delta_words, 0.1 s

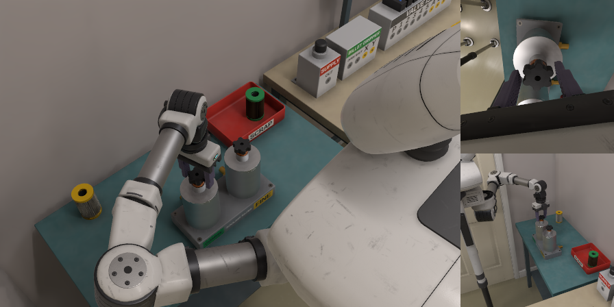R -111 889 651, 0 100 -1, -85 0 52, 54. Base. Camera 1091, -3 78 63, 100 4 0

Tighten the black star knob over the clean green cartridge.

R up 1 ccw 29
